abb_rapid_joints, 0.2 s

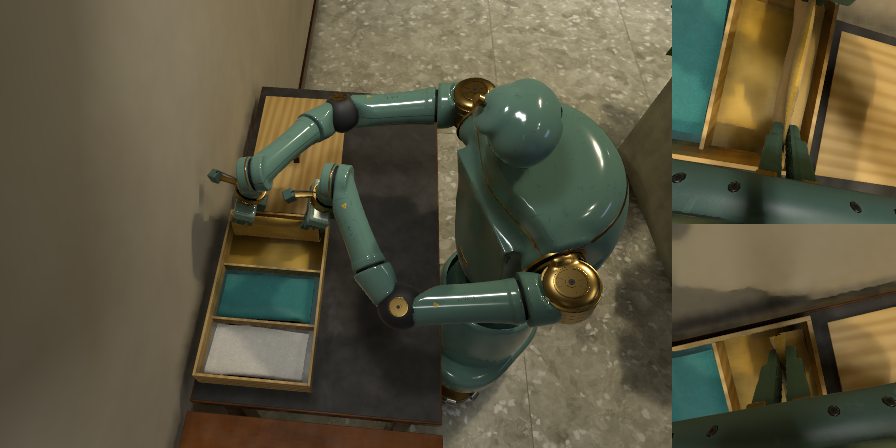R joints 95 21 -71 66 96 -114 96, 694 -186 894, 28 -13 -95, -32 -95 4, 7. L joints 88 -8 -71 80 90 -116 99, 541 -133 896, 34 -16 -93, -32 -95 4, 6. Torso joints 211. Base. Camera 615 505 1958, -12 -50 -86, -97 23 0
T_ROB_R: MoveAbsJ [94.5,21.0,-70.7,66.0,96.4,-114.4,96.2], vmax, fine, tool0;
T_ROB_R: g_MoveTo 6.7;
T_ROB_L: MoveAbsJ [88.1,-8.0,-70.9,79.9,89.8,-116.2,98.7], vmax, fine, tool0;
T_ROB_L: g_MoveTo 6.2;
Set_torso [211.1];
Set_base [0.0,0.0,0.0];

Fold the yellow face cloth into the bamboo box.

T_ROB_R: MoveAbsJ [94.5,18.1,-71.8,63.3,94.9,-114.4,96.3], vmax, fine, tool0;
T_ROB_R: g_MoveTo 7.8;
T_ROB_L: MoveAbsJ [86.5,-5.5,-70.4,82.0,88.7,-114.6,97.5], vmax, fine, tool0;
T_ROB_L: g_MoveTo 7.4;
Set_base [0.1,0.2,0.0];
